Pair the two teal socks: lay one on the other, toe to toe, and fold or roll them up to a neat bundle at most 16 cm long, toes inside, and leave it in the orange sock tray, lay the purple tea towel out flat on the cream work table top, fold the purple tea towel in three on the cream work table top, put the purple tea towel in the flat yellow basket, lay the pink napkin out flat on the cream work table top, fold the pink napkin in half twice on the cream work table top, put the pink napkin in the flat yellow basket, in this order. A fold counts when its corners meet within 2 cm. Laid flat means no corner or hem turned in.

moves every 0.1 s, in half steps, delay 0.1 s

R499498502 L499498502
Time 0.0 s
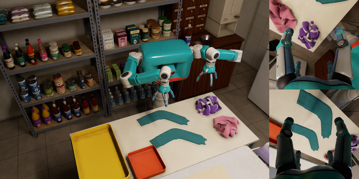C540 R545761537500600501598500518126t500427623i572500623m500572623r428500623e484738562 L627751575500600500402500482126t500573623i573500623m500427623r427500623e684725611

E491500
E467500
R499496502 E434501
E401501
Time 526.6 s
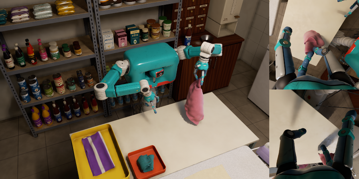C540 R529790554532593519593466512059t500464623i592500612m500537623r404500609e440745540 L602729548485597483401484498000t500504623i576500622m500491622r425500622e645712611

R515498486513534489500 L498488503497500500500
R515498489514534488500 L496488502
R517498487515532489500 L497488500
R516498485520528490500e490506503 L497488500
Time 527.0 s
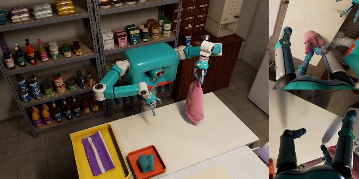C540 R533790550546587519589458481059t500464623i592500612m500537623r404500609e437748541 L602727548485597481401484498000t500504623i576500622m500491622r425500622e644711611

R518498486524526491500 L497488500e497496500
R518498486525524489500e496518502 L499488502499500502500
R518498489525522489500 L496486502
R518502489527522490500 L496492502
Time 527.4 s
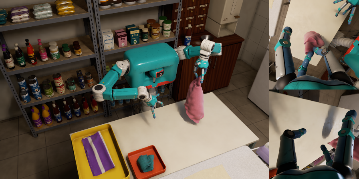C540 R538791547556579526580457457059t500464623i592500612m500537623r404500609e436752541 L601725548484597481401483498000t500504623i576500622m500491622r425500622e643711610

R522496484527524490500 L496486502
R522500487527524490500 L498488503499500502500
R524498488527524490500 L498488503
R524500488527524490500 L499488502
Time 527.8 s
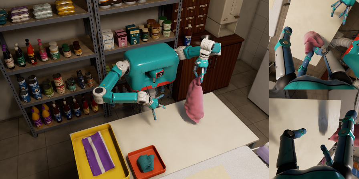C540 R542791544565570529569462438059t500464623i592500612m500537623r404500609e436755541 L601723548483597481402483498000t500504623i576500622m500491622r425500622e642710610

R524500488525524489500 L497488500
R522500487525524489500 L496488502497500500500e501486506
R522498487528524488500 L498486503
R525498489527522490500 L498486503e497484508
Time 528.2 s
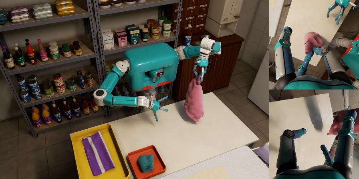C540 R549790540577556530551473418059t500464623i592500612m500537623r404500609e437761542 L600721548483596479402482498000t500504623i576500622m500491622r425500622e642707611

R525500489527522490500 L497490500
R525498489525522489500 L497488500499500502500
R523500492524522491500 L496490502
R519498494518516493500 L498490503
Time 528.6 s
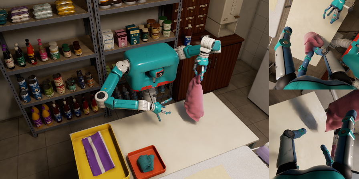C540 R554791538585546527537486408059t500464623i592500612m500537623r404500609e438766542 L600720548482596479402482498000t500504623i576500622m500491622r425500622e641706612

R512498497511510495500
R506498499507506498500 L499494502
hold
hold
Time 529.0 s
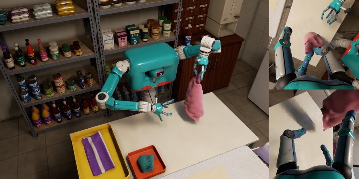C540 R556791537588542524530493405059t500464623i592500612m500537623r404500609e439768542 L600719548482596479402481498000t500504623i576500622m500491622r425500622e641706612

hold
hold
hold
R499494502
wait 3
R499494502 L499496502502492501500
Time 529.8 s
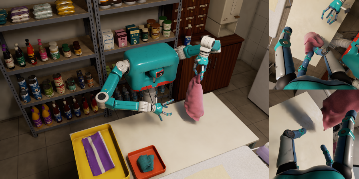C540 R556791537588542524530492405059t500464623i592500612m500537623r404500609e439768542 L600719548482596479402482498000t500504623i576500622m500491622r425500622e641706612

R499492502500500497500 L499496502502484504500
R497490500501500496500 L499496504502476504500
R496490499502500497500 L499496504504470505500
R497486498502500497500 L498494503504468505500
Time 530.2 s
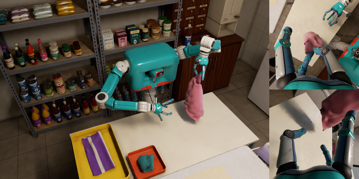C540 R556790537588540525530492405059t500464623i592500612m500537623r404500609e439769542 L600719548483596478403479484000t500504623i576500622m500491622r425500622e641706612

R497486500502498494500 L498496503504466508500
R497488500502498494500 L499498504504466508500
R496488499504500495500 L499498504505466506500e500490510
R497488498504500495500 L499494504505466506500
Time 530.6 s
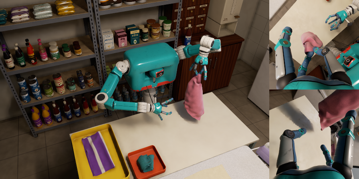C540 R555788536590536526530493405059t500464623i592500612m500537623r404500609e438771543 L600719548484596477413475457000t500504623i576500622m500491622r425500622e641704614

R496488499502500494500 L498494503505466506500
R497488500 L499496504504466505500
R497488500501498496500 L499498504502466507500
R497486500502498494500 L499496504504466508500
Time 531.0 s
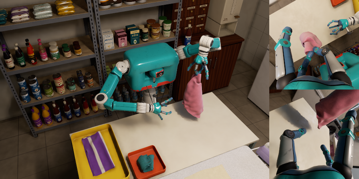C540 R555786536591533527530493405059t500464623i592500612m500537623r404500609e437772544 L599719549485596477426473438000t500504623i576500622m500491622r425500622e641703615

R497488500504500495500 L498496503505466506500
R497488500504500495500 L498496503505466506500
R497486500502500494500 L498496503505466506500
R497486500502500494500 L499496504504466508500
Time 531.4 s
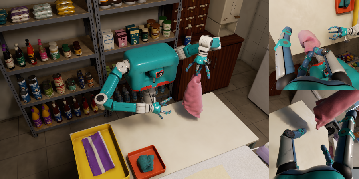C540 R554784535592528528531494405059t500464623i592500612m500537623r404500609e437774545 L599719549486596477449473418000t500504623i576500622m500491622r425500622e641701616

R497486500504498495500 L499496504502466507500
R497486500502498497500 L499496504502466507500
R496488499501500496500 L499496504504466508500
R496488499502500494500 L498496503504466508500
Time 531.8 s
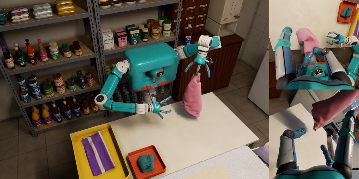C540 R553781535593524529531495405059t500464623i592500612m500537623r404500609e437775545 L599719549487596476474473407000t500504623i576500622m500491622r425500622e641700617

R497488498 L498494503504466508500
R498488499504500495500 L498496503504466508500
R497488500504500495500 L500496503504466508500
R496488499502498494500 L499496504504468508500
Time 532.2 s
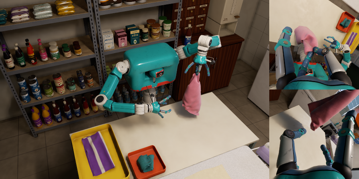C540 R553780535593521530531496405059t500464623i592500612m500537623r404500609e437777546 L599719550487596475497475403000t500504623i576500622m500491622r425500622e641700617

R496486499502498494500 L499496504504468508500
R496488502 L498496503504466508500
R496486502501500496500 L498496503504466508500
R496486502502500494500 L498496503502468507500
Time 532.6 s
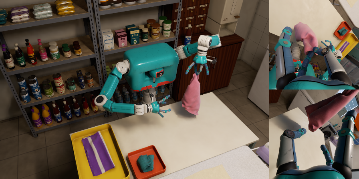C540 R552777534594517531532496405059t500464623i592500612m500537623r404500609e436778547 L599719550488596475526479406000t500504623i576500622m500491622r425500622e641698618

R497488500504500495500 L500496503502470507500
L500496503504478505500
R498492499500500497500 L499496504502484504500
R497494500 L498496503
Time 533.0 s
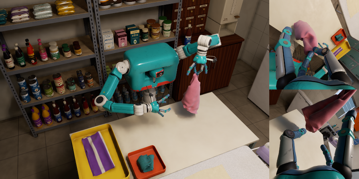C540 R552776534594514531532496405059t500464623i592500612m500537623r404500609e436779547 L599719550488596475542482411000t500504623i576500622m500491622r425500622e640698619

L499496502500498500500
hold
hold
hold
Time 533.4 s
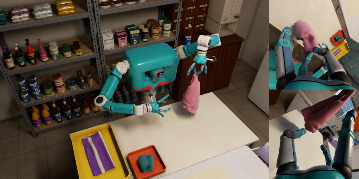C540 R552776534594513531532496405059t500464623i592500612m500537623r404500609e436780547 L599719550488596475544483412000t500504623i576500622m500491622r425500622e640698619

hold
hold
hold
hold
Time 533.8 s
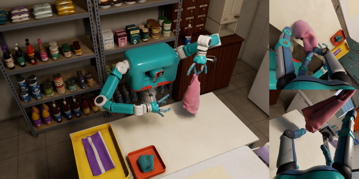C540 R552776534594513531532496405059t500464623i592500612m500537623r404500609e436780547 L599719550488596475544483412000t500504623i576500622m500491622r425500622e640698619

hold
hold
hold
hold
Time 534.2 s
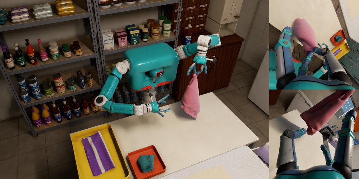C540 R552776534594513531532496405059t500464623i592500612m500537623r404500609e436780547 L599719550488596475544483412000t500504623i576500622m500491622r425500622e640698619

hold
hold
hold
hold
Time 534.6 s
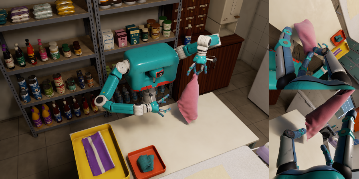C540 R552776534594513531532496405059t500464623i592500612m500537623r404500609e436780547 L599719550488596475544483412000t500504623i576500622m500491622r425500622e640698619

hold
hold
hold
hold
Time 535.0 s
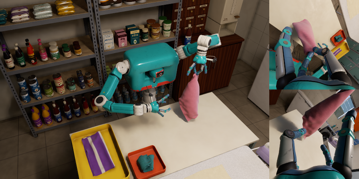C540 R552776534594513531532496405059t500464623i592500612m500537623r404500609e436780547 L599719550488596475544483412000t500504623i576500622m500491622r425500622e640698619

hold
hold
hold
hold
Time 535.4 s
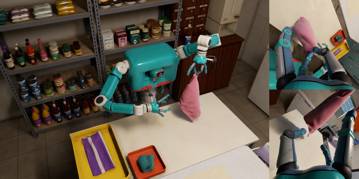C540 R552776534594513531532496405059t500464623i592500612m500537623r404500609e436780547 L599719550488596475544483412000t500504623i576500622m500491622r425500622e640698619

hold
hold
hold
hold
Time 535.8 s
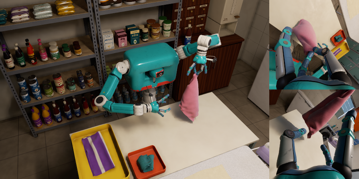C540 R552776534594513531532496405059t500464623i592500612m500537623r404500609e436780547 L599719550488596475544483412000t500504623i576500622m500491622r425500622e640698619

hold
hold
hold
hold
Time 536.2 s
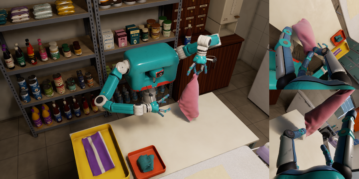C540 R552776534594513531532496405059t500464623i592500612m500537623r404500609e436780547 L599719550488596475544483412000t500504623i576500622m500491622r425500622e640698619

hold
hold
hold
hold
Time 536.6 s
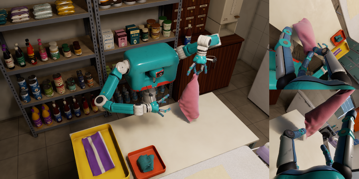C540 R552776534594513531532496405059t500464623i592500612m500537623r404500609e436780547 L599719550488596475544483412000t500504623i576500622m500491622r425500622e640698619

hold
hold
hold
hold
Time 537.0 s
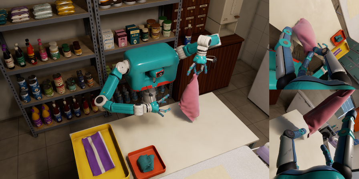C540 R552776534594513531532496405059t500464623i592500612m500537623r404500609e436780547 L599719550488596475544483412000t500504623i576500622m500491622r425500622e640698619

hold
hold
hold
hold
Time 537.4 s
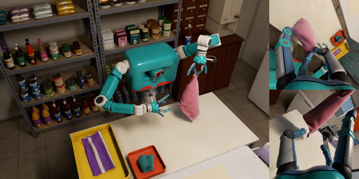C540 R552776534594513531532496405059t500464623i592500612m500537623r404500609e436780547 L599719550488596475544483412000t500504623i576500622m500491622r425500622e640698619

hold
hold
hold
hold
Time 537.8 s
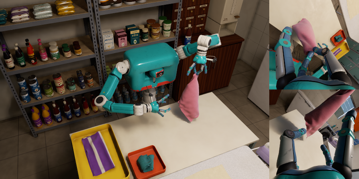C540 R552776534594513531532496405059t500464623i592500612m500537623r404500609e436780547 L599719550488596475544483412000t500504623i576500622m500491622r425500622e640698619

hold
hold
hold
hold
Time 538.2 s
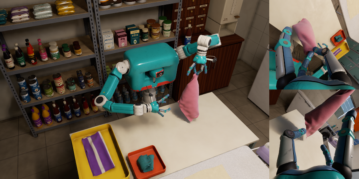C540 R552776534594513531532496405059t500464623i592500612m500537623r404500609e436780547 L599719550488596475544483412000t500504623i576500622m500491622r425500622e640698619

hold
hold
hold
hold
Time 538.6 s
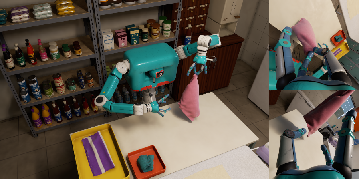C540 R552776534594513531532496405059t500464623i592500612m500537623r404500609e436780547 L599719550488596475544483412000t500504623i576500622m500491622r425500622e640698619

hold
hold
hold
hold
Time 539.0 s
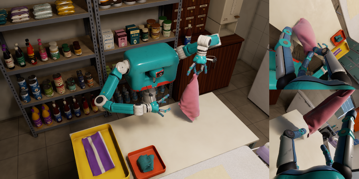C540 R552776534594513531532496405059t500464623i592500612m500537623r404500609e436780547 L599719550488596475544483412000t500504623i576500622m500491622r425500622e640698619

hold
hold
hold
hold
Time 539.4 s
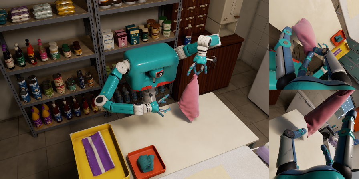C540 R552776534594513531532496405059t500464623i592500612m500537623r404500609e436780547 L599719550488596475544483412000t500504623i576500622m500491622r425500622e640698619

hold
hold
hold
hold
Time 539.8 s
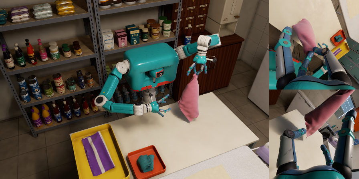C540 R552776534594513531532496405059t500464623i592500612m500537623r404500609e436780547 L599719550488596475544483412000t500504623i576500622m500491622r425500622e640698619

hold
hold
hold
hold
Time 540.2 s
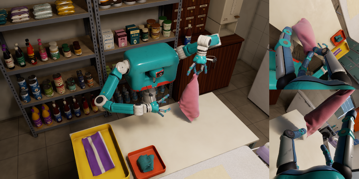C540 R552776534594513531532496405059t500464623i592500612m500537623r404500609e436780547 L599719550488596475544483412000t500504623i576500622m500491622r425500622e640698619

hold
hold
hold
hold
